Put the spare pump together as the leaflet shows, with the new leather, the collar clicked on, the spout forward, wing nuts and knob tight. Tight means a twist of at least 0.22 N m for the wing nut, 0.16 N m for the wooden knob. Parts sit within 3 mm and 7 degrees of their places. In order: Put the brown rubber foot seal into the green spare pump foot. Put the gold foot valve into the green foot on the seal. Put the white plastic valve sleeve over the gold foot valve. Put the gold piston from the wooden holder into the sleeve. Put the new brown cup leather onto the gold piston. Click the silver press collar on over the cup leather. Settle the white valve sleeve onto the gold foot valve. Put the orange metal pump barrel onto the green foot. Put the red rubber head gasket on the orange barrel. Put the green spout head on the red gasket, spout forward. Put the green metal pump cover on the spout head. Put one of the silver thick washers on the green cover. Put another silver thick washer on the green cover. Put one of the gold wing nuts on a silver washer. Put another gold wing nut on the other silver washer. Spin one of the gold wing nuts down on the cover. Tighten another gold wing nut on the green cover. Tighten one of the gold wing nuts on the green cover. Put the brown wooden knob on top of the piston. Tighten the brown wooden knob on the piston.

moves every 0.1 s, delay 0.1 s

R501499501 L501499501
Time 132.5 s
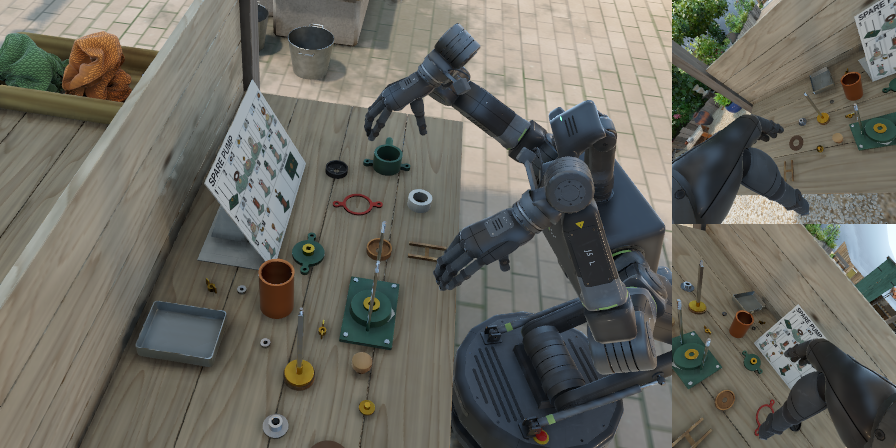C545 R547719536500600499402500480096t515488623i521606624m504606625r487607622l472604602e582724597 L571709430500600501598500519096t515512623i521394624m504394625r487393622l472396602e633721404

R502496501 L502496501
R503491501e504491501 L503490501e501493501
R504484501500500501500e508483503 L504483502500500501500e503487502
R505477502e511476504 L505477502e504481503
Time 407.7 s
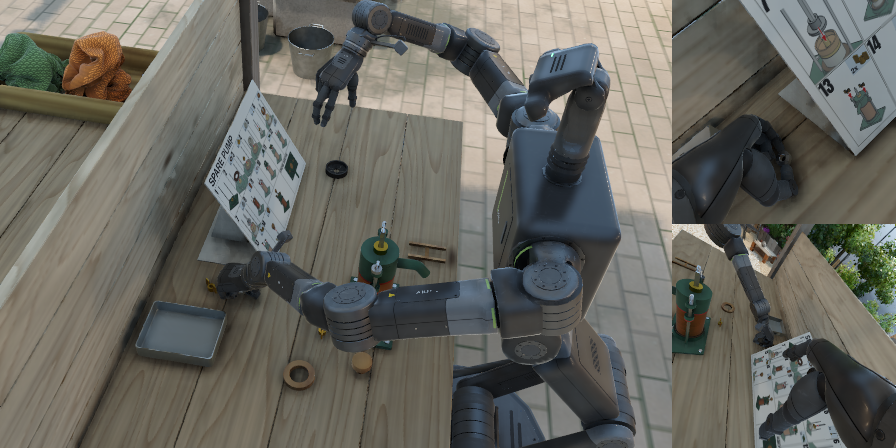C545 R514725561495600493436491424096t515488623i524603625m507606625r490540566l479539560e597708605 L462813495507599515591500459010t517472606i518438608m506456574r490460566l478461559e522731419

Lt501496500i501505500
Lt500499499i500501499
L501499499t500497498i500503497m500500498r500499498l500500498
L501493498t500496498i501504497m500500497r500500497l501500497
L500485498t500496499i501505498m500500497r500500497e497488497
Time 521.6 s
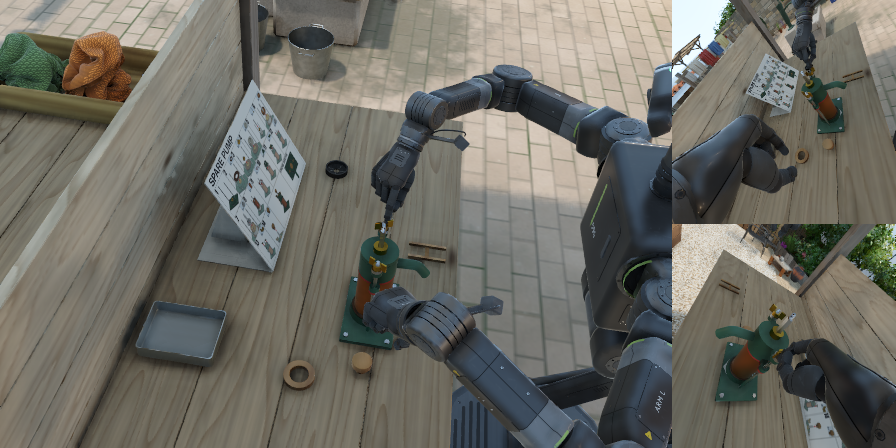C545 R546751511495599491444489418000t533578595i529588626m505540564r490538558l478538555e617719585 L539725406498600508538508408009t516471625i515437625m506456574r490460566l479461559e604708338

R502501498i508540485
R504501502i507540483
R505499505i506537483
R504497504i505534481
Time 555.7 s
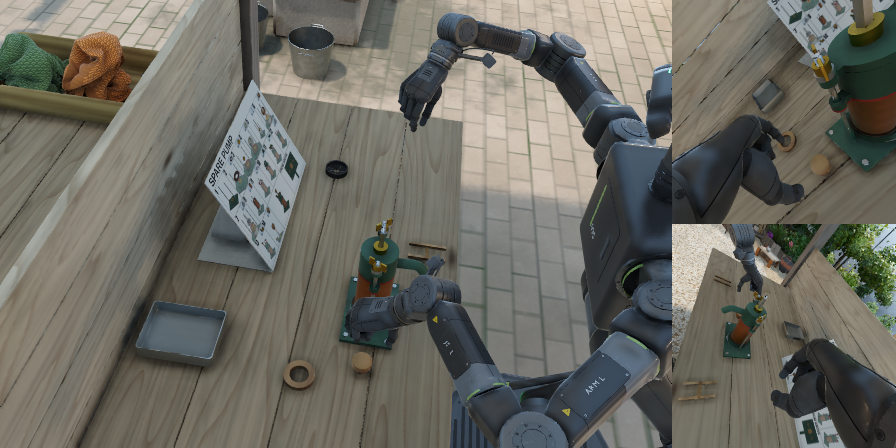C545 R561726556494600492436490424010t515529624i515564626m507544574r491540566l479539559e647704599 L533775441500600502595500469046t516495624i515412625m506456574r490460566l479461559e584725358

L501532505500490500500
L501526499
L501515496
hold
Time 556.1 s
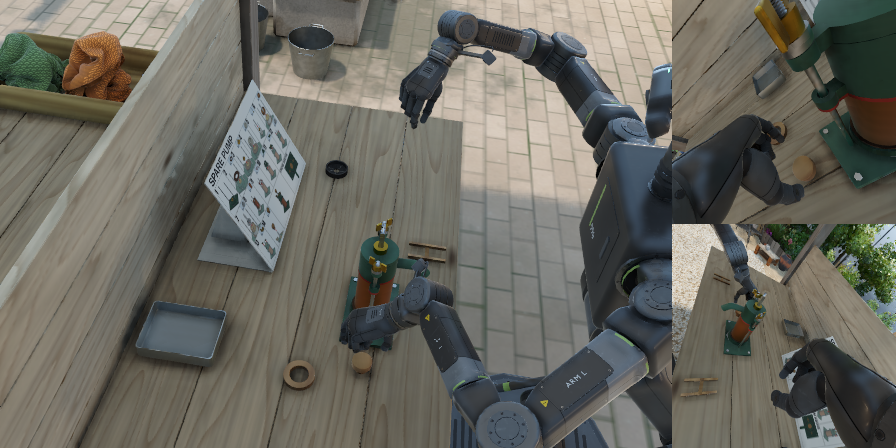C545 R562726557495600492435491425010t515529624i515564626m507544574r491540566l479539559e648704599 L533789445501600501599499484046t516495624i515412625m506456574r490460566l479461559e582733364

hold
hold
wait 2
L500499498
R501498497
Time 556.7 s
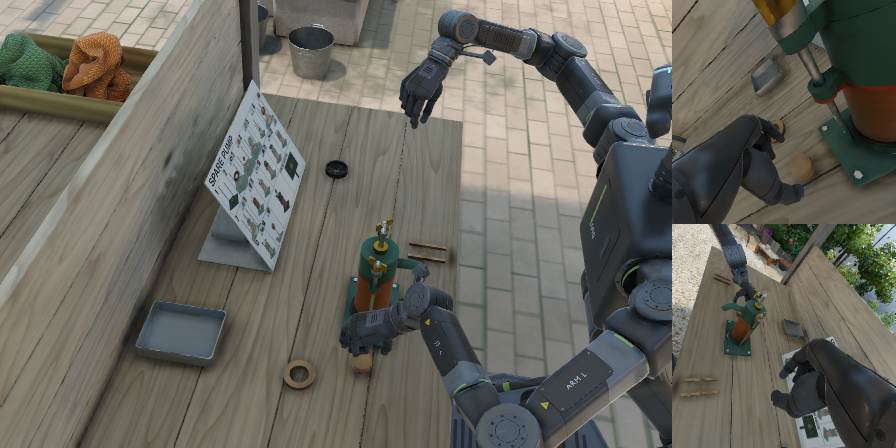C545 R562726557495600492435491425010t515529624i515564626m507544574r491540566l479539559e648704599 L533790444501600501599500484046t516495624i515412625m506456574r490460566l479461559e582734364

L500499498
hold
hold
hold
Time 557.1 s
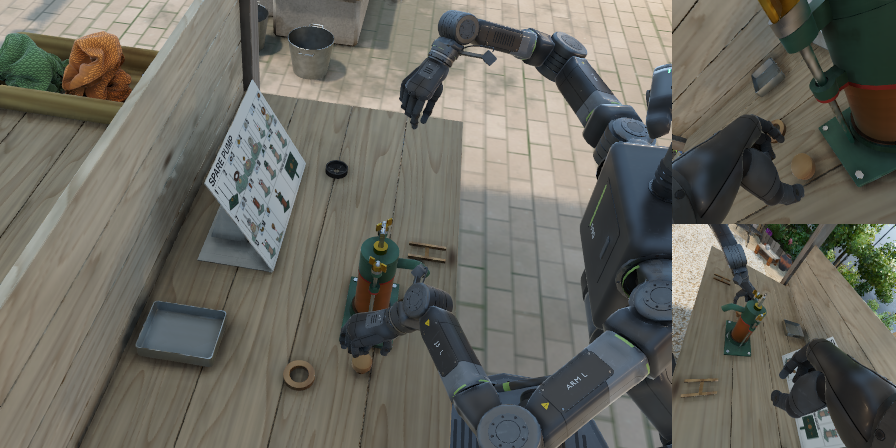C545 R562726557495600492435491425010t515529624i515564626m507544574r491540566l479539559e648704599 L533790444501600501599500484046t516495624i515412625m506456574r490460566l479461559e582734364

L501508499
L502516499
L502523499
L500523499
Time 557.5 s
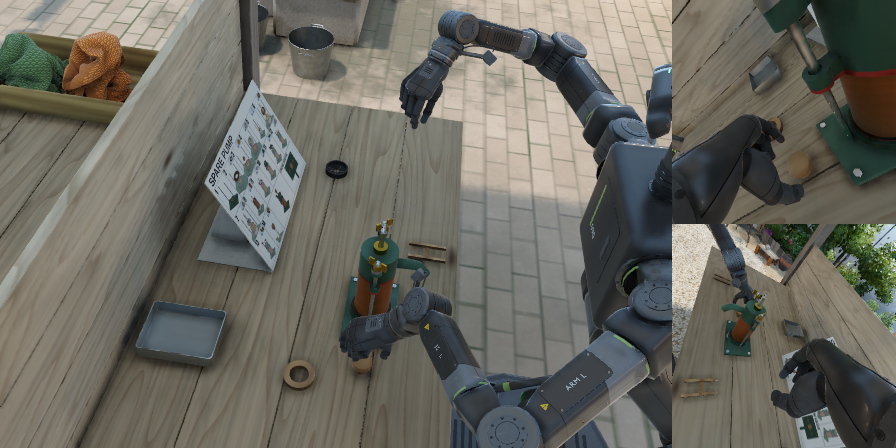C545 R562726557495600492435491425010t515529624i515564626m507544574r491540566l479539559e648704599 L533795444501600501599500484046t516495624i515412625m506456574r490460566l479461559e583736364

L500521500e500507504
L500516500
L500508500
hold
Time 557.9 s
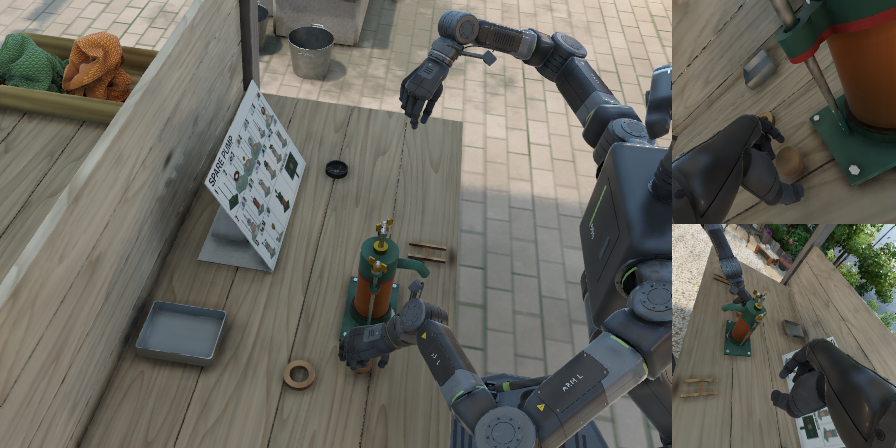C545 R562726557495600492435491425010t515529624i515564626m507544574r491540566l479539559e648705599 L533803444501600501599500484046t516495624i515412625m506456574r490460566l479461559e583739366

R501499499
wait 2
Lt500493500i500505500
hold
Li500505500
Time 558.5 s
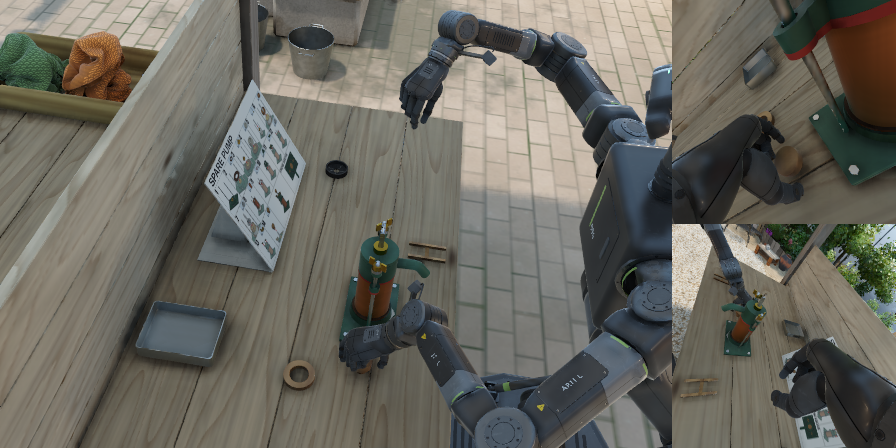C545 R562726557495600492435491425010t515529624i515564626m507544574r491540566l479539559e648705599 L533803444501600501599500484042t515492624i515415625m506456574r490460566l479461559e583739366

Lt500495500i500505500
Li500505500
Lt500496500i500505500
Lt500497500i500505500
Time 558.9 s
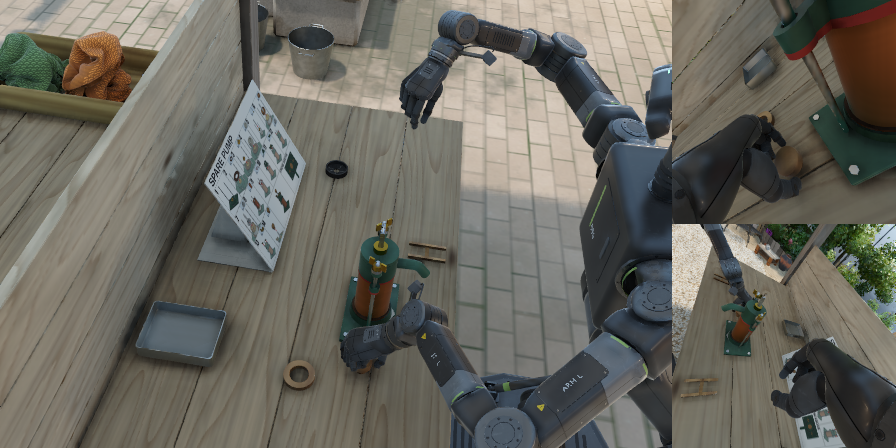C545 R562726557495600492435491425010t515529624i515564626m507544574r491540566l479539559e648705599 L533803444501600501599500484033t515486624i515421625m506456574r490460566l479461559e583739366

Lt500496500i500505500
Li500505500
Lt500496500i500505500
Lt500496500i500505500
